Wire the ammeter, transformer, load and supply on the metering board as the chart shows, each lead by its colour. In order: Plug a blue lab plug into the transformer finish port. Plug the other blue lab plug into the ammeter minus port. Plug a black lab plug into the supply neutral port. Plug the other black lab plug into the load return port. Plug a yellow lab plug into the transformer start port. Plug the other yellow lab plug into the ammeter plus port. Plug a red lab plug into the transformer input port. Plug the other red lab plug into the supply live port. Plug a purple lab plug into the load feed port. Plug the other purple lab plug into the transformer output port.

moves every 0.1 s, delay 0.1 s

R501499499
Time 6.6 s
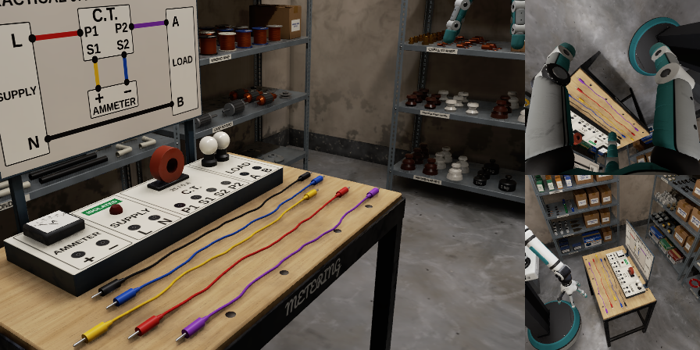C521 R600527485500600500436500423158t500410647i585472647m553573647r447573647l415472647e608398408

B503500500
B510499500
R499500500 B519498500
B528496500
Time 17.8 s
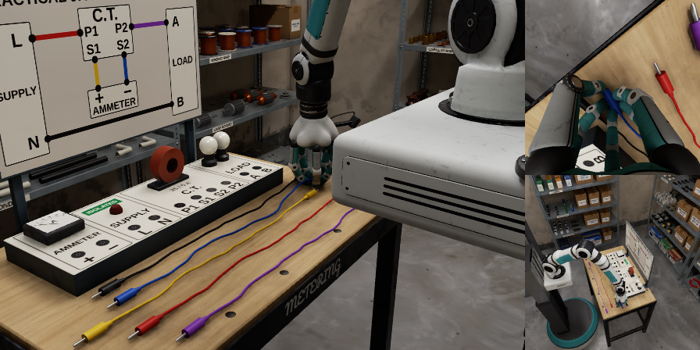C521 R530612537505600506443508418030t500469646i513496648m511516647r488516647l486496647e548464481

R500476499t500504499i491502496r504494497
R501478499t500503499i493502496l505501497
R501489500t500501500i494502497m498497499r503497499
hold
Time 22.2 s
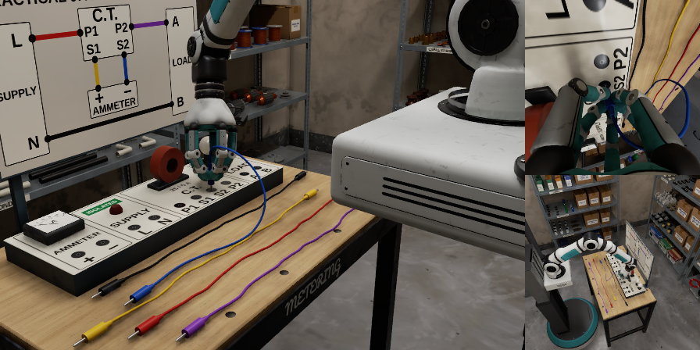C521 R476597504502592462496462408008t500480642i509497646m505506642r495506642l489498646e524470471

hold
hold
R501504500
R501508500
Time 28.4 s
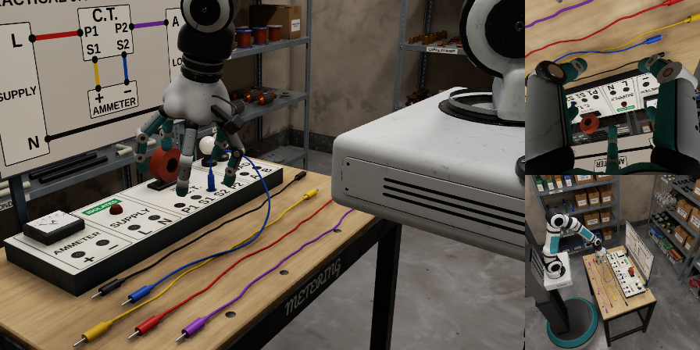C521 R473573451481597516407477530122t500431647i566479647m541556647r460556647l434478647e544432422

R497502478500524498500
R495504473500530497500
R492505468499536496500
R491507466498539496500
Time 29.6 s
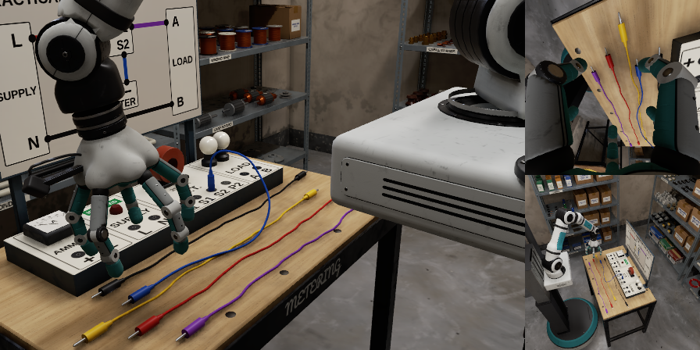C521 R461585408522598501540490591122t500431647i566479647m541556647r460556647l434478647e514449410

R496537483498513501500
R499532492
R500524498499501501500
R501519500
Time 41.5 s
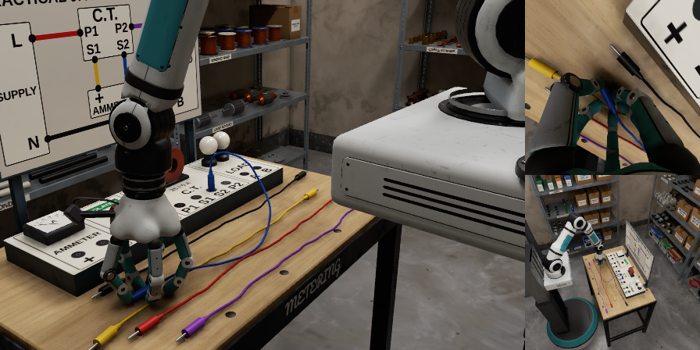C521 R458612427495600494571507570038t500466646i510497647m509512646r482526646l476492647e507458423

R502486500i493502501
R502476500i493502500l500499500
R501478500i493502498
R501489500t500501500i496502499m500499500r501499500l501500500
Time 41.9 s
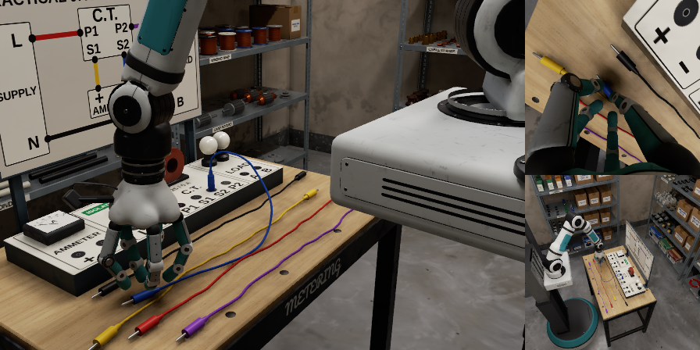C521 R458604427495600495571507570038t500466646i502499648m509513646r481526647l477492646e512453423

Rt500504499i495502497m497495497r504495498l505502498
Rt500501500i502500501m499499500r501499500l500501500
Rt500503500m498497500r502497500l503501500
Rt500504501r502498501l502501501
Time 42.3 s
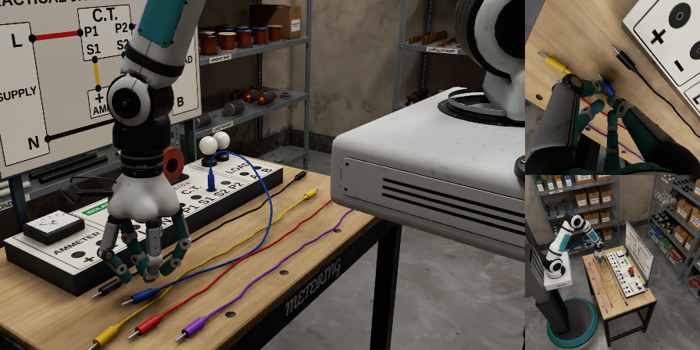C521 R458604427495600495571507570034t500469646i500499647m508512646r483523646l479493646e512452422

R501501500i502500501m497496500r502497501l503501501
R501507500t500505500m497495499r503496500l504501500
R501513500t500506500m496495499r503495500l505501500
R502516500t500506500m495494500r503495500l505501500
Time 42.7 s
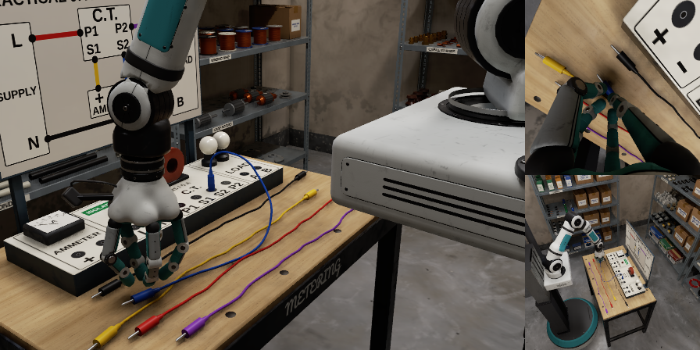C521 R458606427495600495571507570026t500474647i502498648m507510648r486520647l483494647e511453423

R502514500t500503500i508499502m501502501r501499500l496499500
R501508500t500497500i521495500m510513500r498503500l491497500
Rt500491501i525494499m512515500r495507500l488496500
R503504501t500485501i524494498m511514498r493509499l487496500
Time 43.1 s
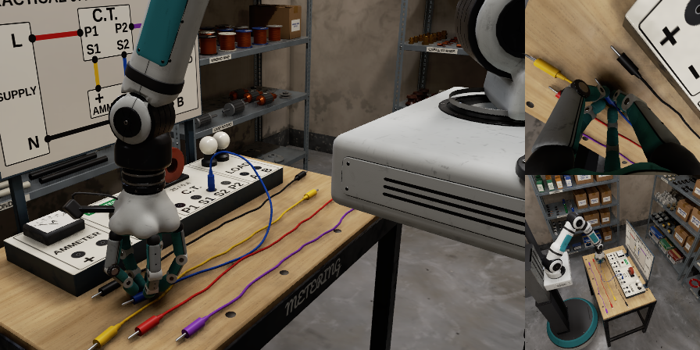C521 R458610426494600494571508570026t500479645i511495649m511515649r486519647l480493646e508457423

Rt500484502r495506499
Rt500484503r497503500
Rt500488502
Rt500496501
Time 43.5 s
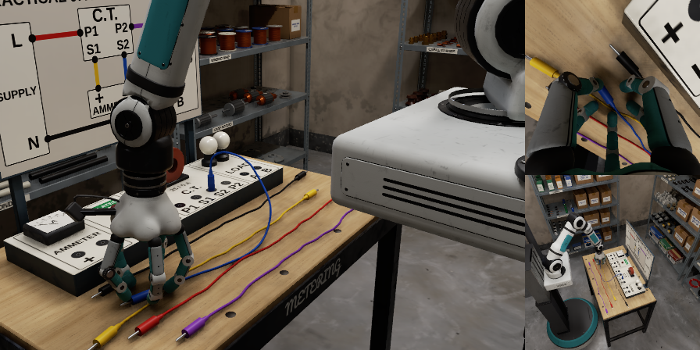C521 R458611427495600494571508570051t500463646i530490647m519526647r481526646l469490646e508457423

Rt500500501
Rt500504501
R501499500t500506500
Rt500506500
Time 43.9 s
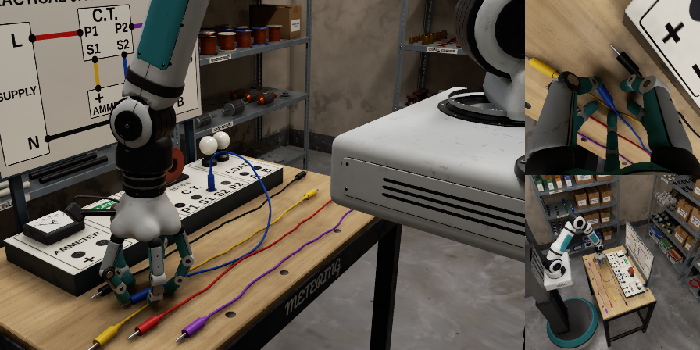C521 R458611427495600495571507570053t500462648i531490647m519526647r480526647l469490646e507457423

R501497500t500505499
R501487500t500504499
R501478500t500502499
R502476500t500500499
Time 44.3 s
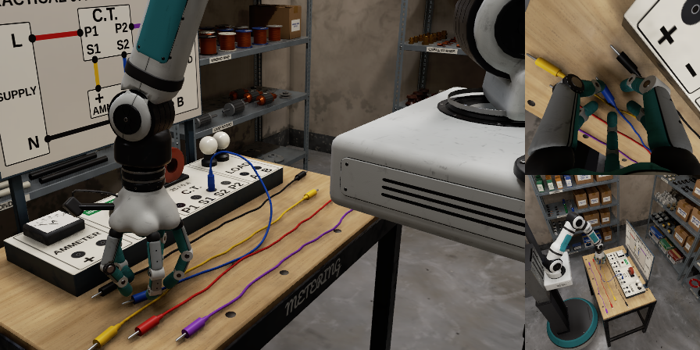C521 R458607427495600495571507570048t500468647i531490647m519526647r480526647l469490646e509456423

R502481500t500499500
R501489501
hold
hold
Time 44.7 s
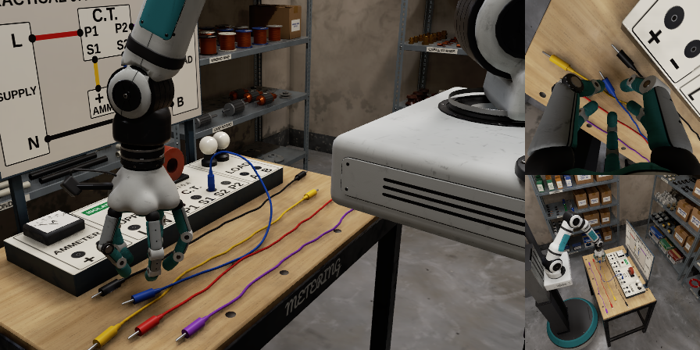C521 R458601427495600495571507570049t500468646i531490647m519526647r480526647l469490646e514451422

hold
R501492499t500498500i502499500m501502500r499502500l498499500
R501485498t500494500i505498500m503505500r497505500l495498500
R502479494t500491500i508497500m505507500r495507500l492497500
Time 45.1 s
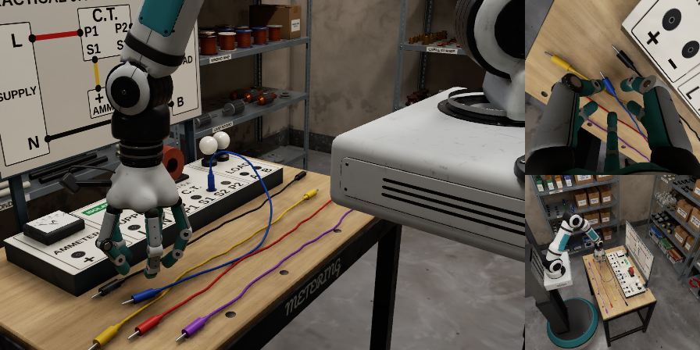C521 R458599427495600495571507570051t500466646i532490647m520527647r480527647l468489646e514450422

R504476488t500490500i510497500m506509500r494509500l490497500
R504479480t500489500i511496500m507509500r494509500l489497500
R504485474499499498500t500489500i511496500m507510500r493509500l489497500
R505492471499496494500t500489500i511496500m507509500r493509500l489496500
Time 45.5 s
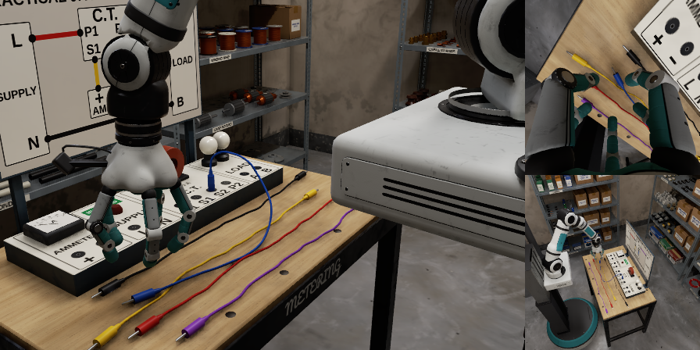C521 R460589418496600494571507571079t500452647i545485647m528538647r472538647l455485647e521444417

R504497470498493491500t500489500i511496500m507510500r493510500l489496500
R504501470498491489500t500489500i512496500m507510500r493510500l489496500
R504505472498491488500t500489500i512497500m507510500r493510500l489497500
R504511474499492490500t500489500i511497500m507509500r493509500l489497500
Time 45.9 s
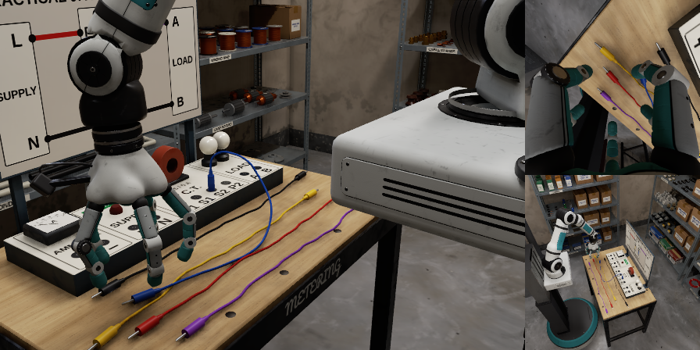C521 R462590405513599493562497579108t500438647i559481647m536550647r464550647l442481647e517447411

R504517478499494492500t500493500i508498499
R503520485499496495500
R502520493l498499500
R502516497
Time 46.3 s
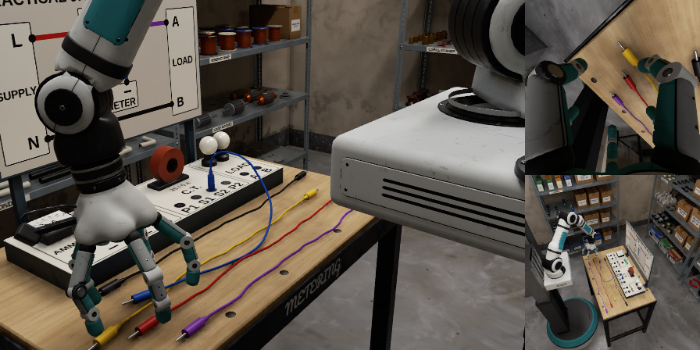C521 R463597398521598494556493583122t500431647i566479647m541556647r459555647l435479647e511453408

R502512499
R501512500
R501514500
R501512500
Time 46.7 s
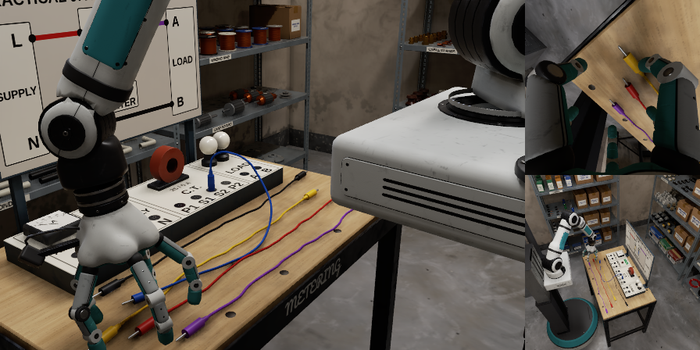C521 R463604398521597494556493583122t500431647i566479646m541556647r459556647l434479647e507457407

R501509500
R502504500
R504501499
R506500497
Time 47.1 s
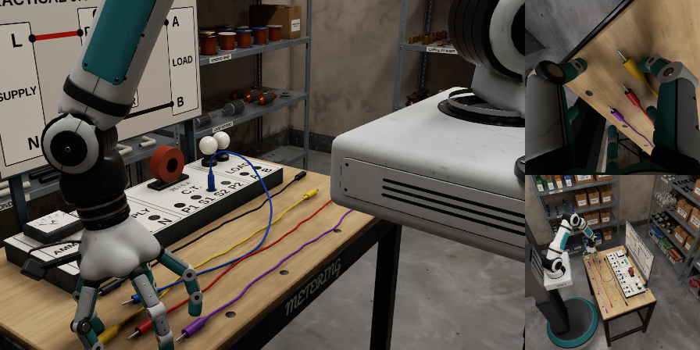C521 R463608398521598494556493582122t500431647i566479646m541556647r459556647l434479647e505460407

R507499496
R508499495
R507498496t500503500i498500500r501500500l501500500
R504490499t500507500i494502500m498497499r503497500l504501500
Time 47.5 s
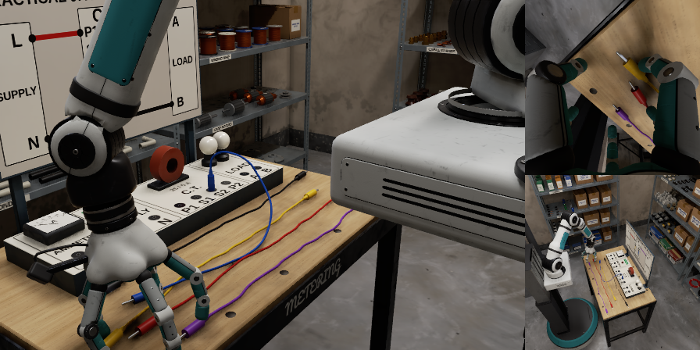C521 R466608396521598494556493582122t500431647i567479646m541556647r459556647l434479647e505459406

R502483502t500509500i491503500m496494499r505494500l508503500
R500481509500502501500t500510500i490503501m494492500r506491500l510503500
R499483515500504503500i489503500m494492500r506491500l511504500
R498488520500506504500t500504500i489503500m493491500r507491500l511504500
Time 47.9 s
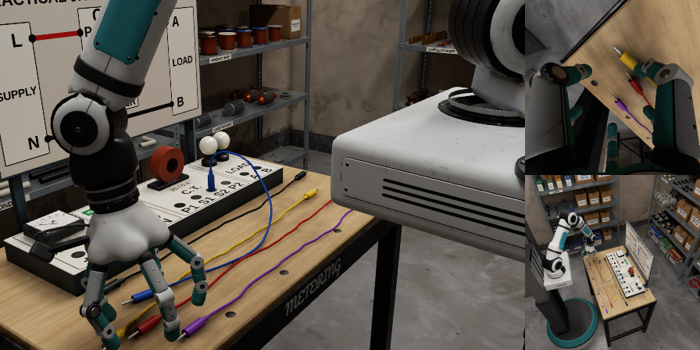C521 R466601398519598493558494581104t500442647i557482647m536549647r465549647l443481647e509455407

R497493522501508505500t500503500i489504500m493491500r507491500l511504500
R497496523501508506500t500506500i489504500m493490500r507490500l511504500
R497498523501508507500t500508500i489504500m493490500r507490500l511503500
R498500523502508507500t500510500i489504500m493490500r507490500l511503500
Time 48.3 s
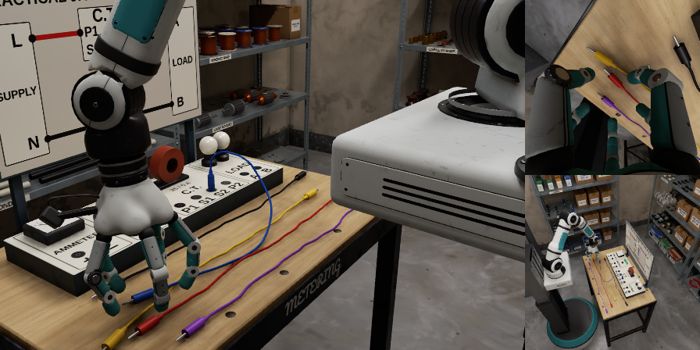C521 R464599408510599492567499574082t500447647i544486647m528539647r473538647l456486647e512451412

R497500522502508507500t500511500i489504500m493491500r507491500l511503500
R497501522502509506500t500511500i495501500m497496500r503495500l505502500
R497502522502508506500t500511500i495501500m497496500r503496500l505502500
R498502520501507505500t500502499i496501499m498497499r503496499l504502499
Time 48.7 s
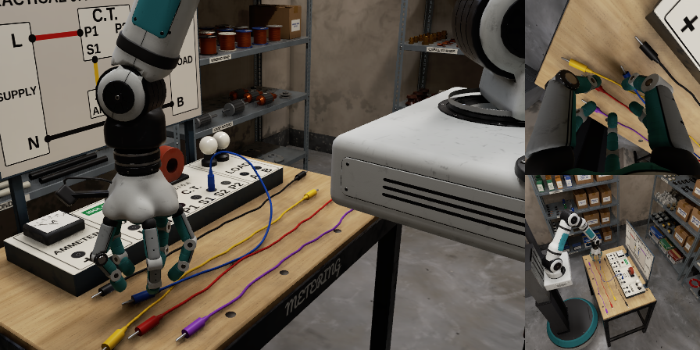C521 R461600418500600494576504564058t500461647i534489647m522530647r479529647l466489647e514450417

R498501517501505504500t500503499i491503498m495492498r506493498l509503498
R499502512501503503500t500503500i499500500m499498500r501499500l501500500
R500503508t500503499i498501499m499499499r501498499l502500499
Rt500504499i497501499m498497499r502497499l504501499
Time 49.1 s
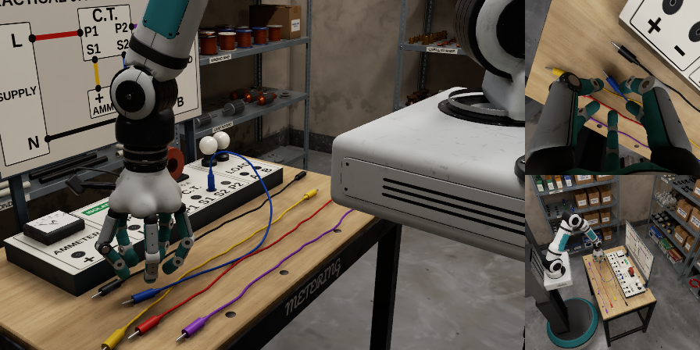C521 R460601425494600495580508559047t500466646i528491646m518525646r483524646l471491646e514450421

R501499501t500501501i502499501m501501501r498502501l498499501
Rt500501500i499500500m499499500r500499500l501501500
Rt500500501i504499501m501503501r497503501l496499501
R501501500m501502501
R501508500501500500500
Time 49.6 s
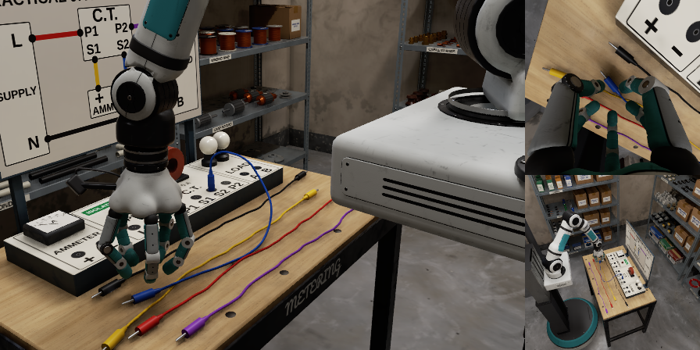C521 R460601425494600495580508559046t500468646i529490646m518525646r482524646l471491646e514450421

R501515501
R501517501r500501500
R502515500
R502512500
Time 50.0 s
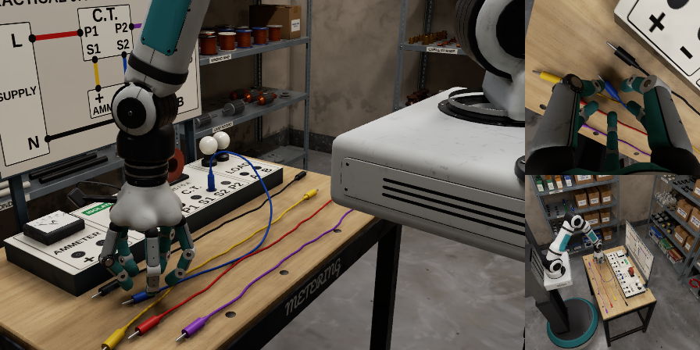C521 R460607425494600496580507559048t500468647i531490646m519526647r481526647l469490646e510454422

R501509500
R501507500
R502504500
hold
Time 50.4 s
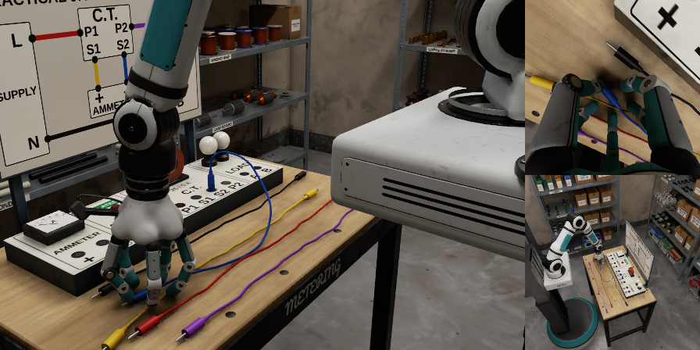C521 R459611425494600496580507559049t500468646i531490646m519526647r481526647l469490646e508457422

R503503501t500500501i497501500m498497500r502497500l503501500
Rt500501500i496501500m497495500r503496500l504501500
Rt500501500i496501500r503496500l505501500
Ri496501500m497495500r503496500l505501500
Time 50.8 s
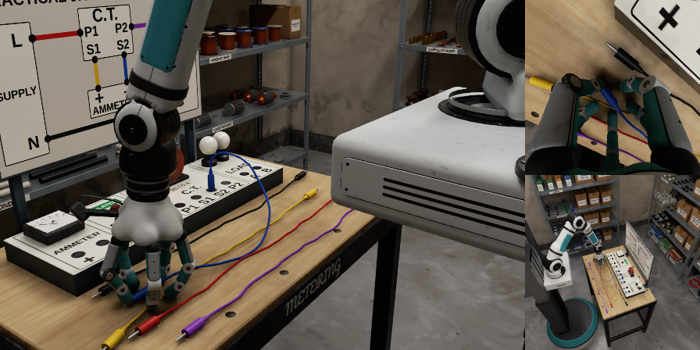C521 R459612425493600496580508559047t500466647i529491646m518524647r482524647l471491647e508457422

Rt500501500i496501500m497496500r503496500l505502500
Ri496501500m496496500r503496500l505502500
Ri496502500m496495500r503496500l505502500
Ri496502500m496495500r503496500l505502500
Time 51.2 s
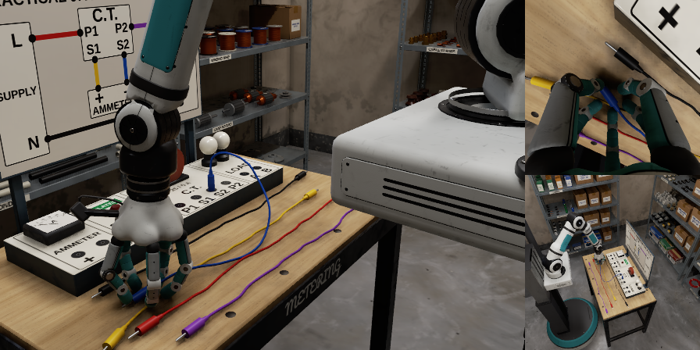C521 R459612425493600496580508559039t500466647i524492646m514519647r486520647l476492647e508457422

Ri495502500m497495500r503496500l505502500
Ri495501500m496495500r503496500l505502500
Rt500501500i495501500m496495500r503495500l506502500
Ri495501500m496495500r503495500l506502500
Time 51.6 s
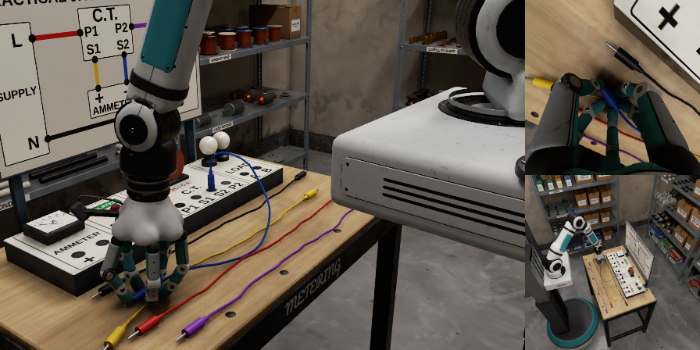C521 R459612425493600495580508559030t500466647i519494647m510514647r489515647l482494647e508457422

Ri495502500m499498499r504495500l506502499
Ri495502500r504495500l507503499
Ri495502500r501499499l507503499
R502502500l501501499
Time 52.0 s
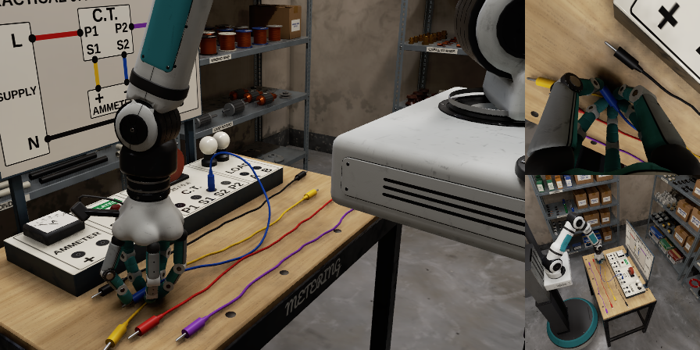C521 R459612425493600496580508559026t500465647i514495647m509511648r492511648l487495648e508457422

R502500500t500505499i494502497m495494497r505493496l506503496
R502495501t500507498i493502495m494492495r506491495l508503495
R502486501
R501477500i493502496
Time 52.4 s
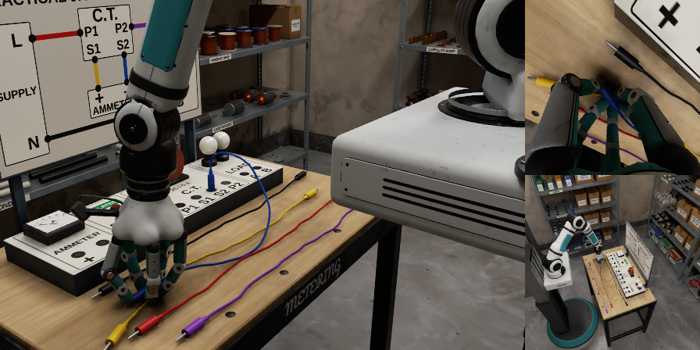C521 R460611425494600496580507559024t500466647i513496647m508511647r493510647l488496647e508457422

R502479499
R502489500
hold
hold
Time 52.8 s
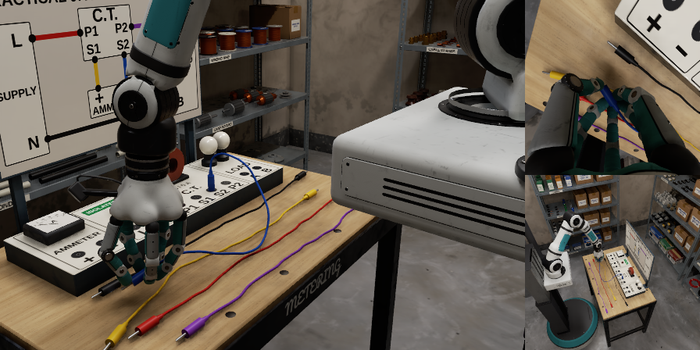C521 R460604425494600496580507559024t500466647i513496647m508510647r493510647l488496647e513452421

R501499500
hold
R501496500t500510496i488504493m492490493r508489492l512505492
R502487502t500517493i479507486m486482486r514480485l522508485
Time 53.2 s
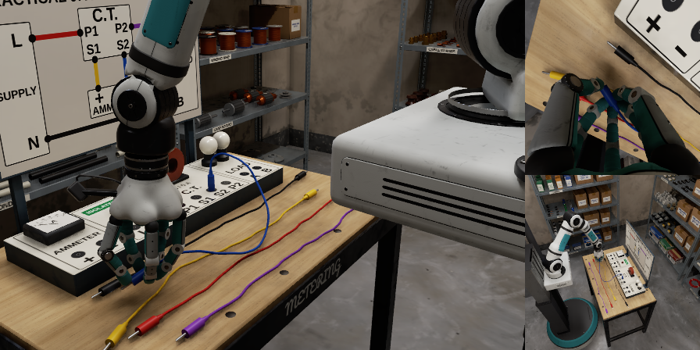C521 R460604425494600496580507559024t500466647i513496647m508510647r493510647l488496647e513452421

R500476505501500499500t500525488i470510476m480474476r520473475l531511475
R490468511504503495500t500525488i469510476m480474475r520473475
R479467517507507489500t500513494i469510474m484479479r516478478
R469476521509510484500t500512494i472509477
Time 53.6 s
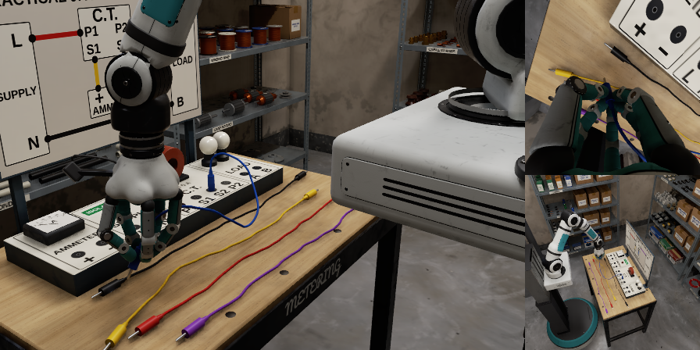C521 R457593429499600500582501557006t500477643i510496646m504504643r496503644l491495646e516448421

R463486523510511482500t500513493
R464493522509510483500
R468496519508509485500
R471497518507507488500m484481480
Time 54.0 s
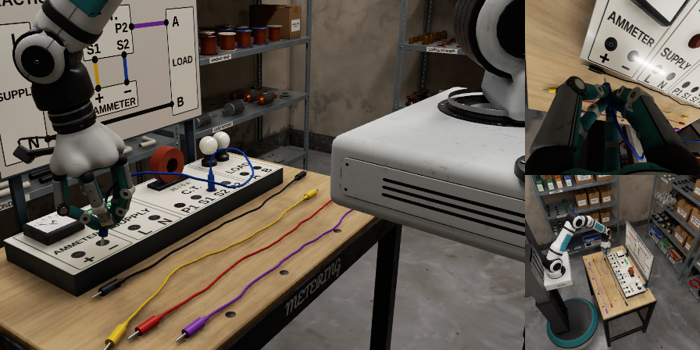C521 R443587438523597511586475544007t500477643i511496646m504503643r495503644l491495646e506459421

R472498518505505492500
R476501515502503495500
R483505511
R491505506
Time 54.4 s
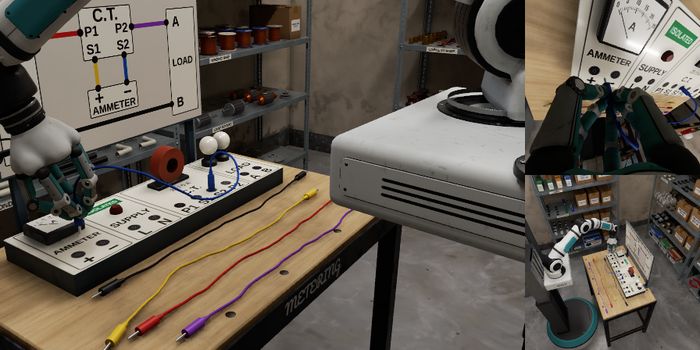C521 R431587445538592515585460534007t500477643i511496646m504503643r495503644l491495646e495477424

hold
R501499500
hold
hold
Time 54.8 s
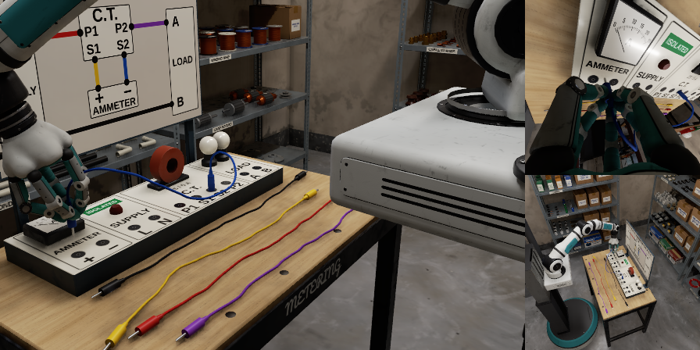C521 R428588446538591515585459534007t500477643i511496646m504503643r495503644l491495646e493481425

hold
R507502504500500499500
R513504507499500497500
R517505510499500495500
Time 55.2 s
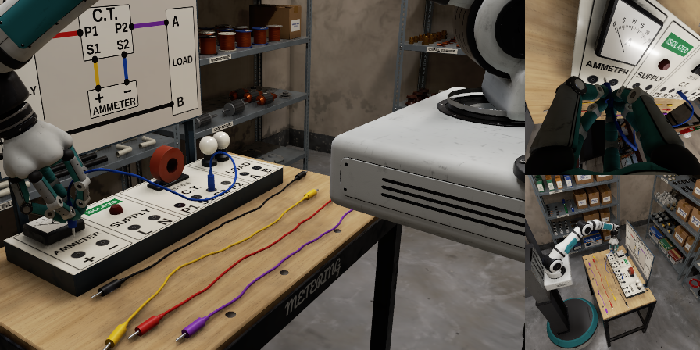C521 R429589447538591515585459534007t500477643i511496646m504503643r495503644l491495646e493481425

R518506510499500495500
R515506505499500497500
R510506501
R508505499
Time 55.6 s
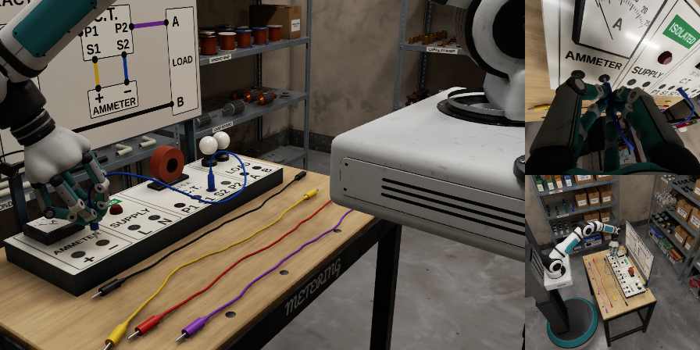C521 R435592451544589514582454535007t500477643i511496646m504503643r495503644l491495646e494482427

R508505499
R505505500
R502504500
R502502500
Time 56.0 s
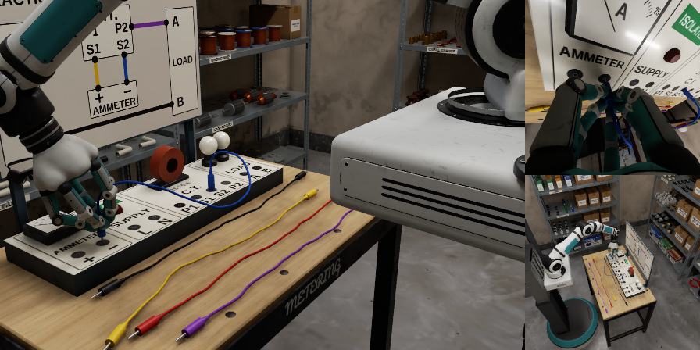C521 R438594450544589514582454535007t500477643i511496646m504503643r495503644l491495646e494481427

hold
R502501500500500499500
hold
hold
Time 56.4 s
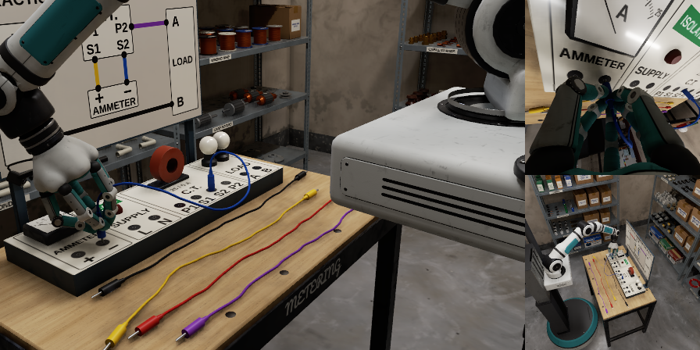C521 R438595450544589514582454535007t500477643i511496646m504503643r495503644l491495646e493482427

hold
R502504500
R501508501
R501510501
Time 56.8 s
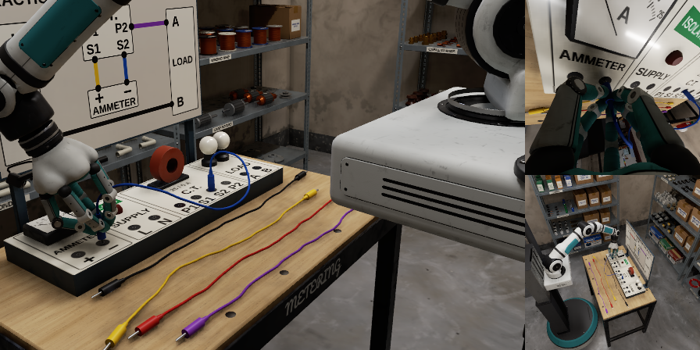C521 R438596450544589514582454535007t500477643i511496646m504503643r495503644l491495646e493482427

R501510500
R501511500t500512494
R502511500
R502508500
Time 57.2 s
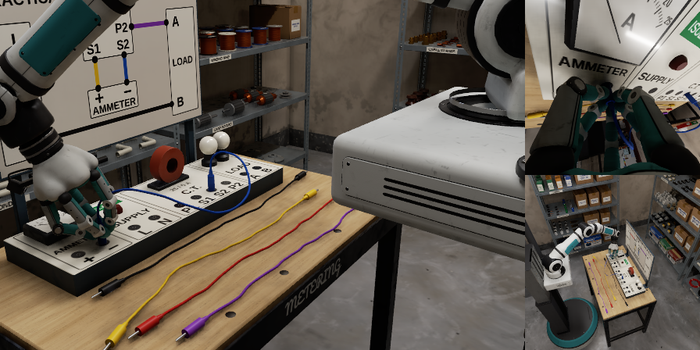C521 R437598450544589514582454535006t500479642i511497645m504504643r495504644l490496646e492485427

hold
hold
R502502501
R502499501
R502497500
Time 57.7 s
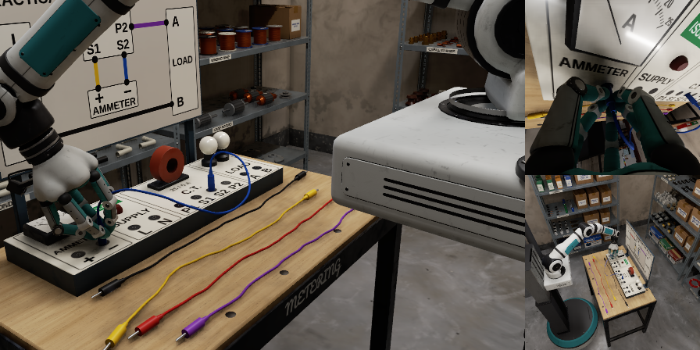C521 R437599450544589514582454535006t500479641i511498645m504505643r495504644l490495646e492485427

R502496500t500511494
hold
hold
R502500500
R501503500t500509495i477507483m488484485r514484484l523510482
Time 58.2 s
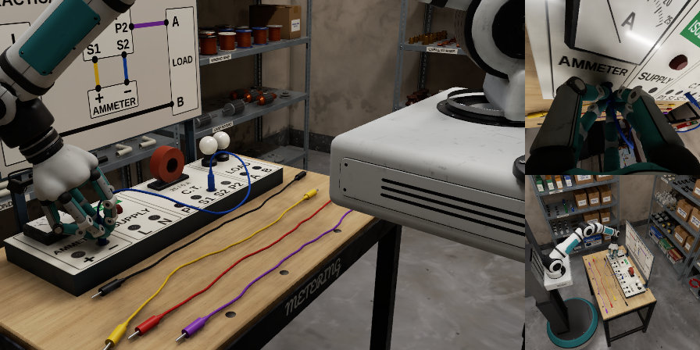C521 R437598450544589514582454535006t500479642i511497646m504504643r495503644l490495646e493484427

Rt500503499i492502495m495494496r505494495l508503495
Rt500499500i500499500m500499500r500499500l500499500
Ri500499500m500500499r500500499
Rt500498500i500500499m500500499r500500499l500501499
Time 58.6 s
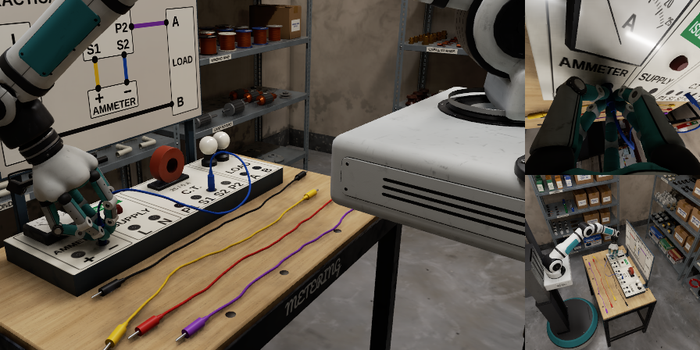C521 R437599450544589514582454535009t500479641i513496647m505506645r493505646l488493647e492485427

Rt500498501i499500499m500500499r501500499l500501499
Rt500496501i501500499m501501499r500501499l498500499
Rt500491502i505498499m504506500r497505500l495500499
R502499500t500489504i508497500m507510502r495510501l492499500
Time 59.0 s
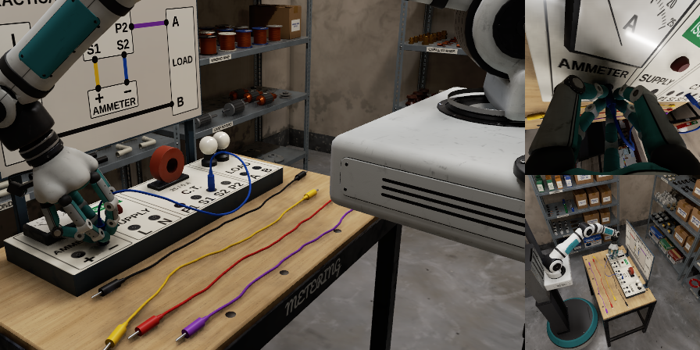C521 R437599450545588514581454535014t500475642i515496646m506507644r492506645l487493647e492485427

Ri510496500m508513502r494512501l489499500
Rm507510502r494512501
R499498500t500496502l494499500
R498497499t500495502m502503501
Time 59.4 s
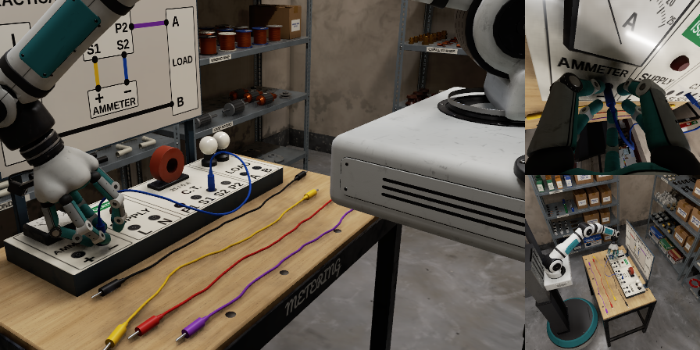C521 R437599450545588514581454535037t500468645i524492646m515520646r486519646l476492646e492485427

hold
Rt500496502r499501501
Rm500501500
hold
Rt500496501
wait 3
Rt500495501
hold
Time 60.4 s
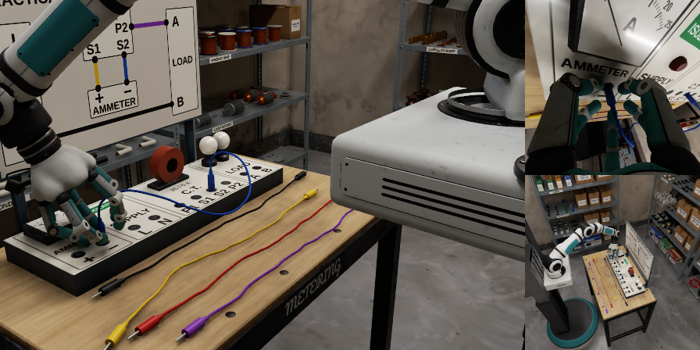C521 R437598450545588514581454535044t500465646i526492646m516522646r484522647l474492646e492485427

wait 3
R501497500
R501493500
R502487500
R502480500t500503499
R501471500t500505499
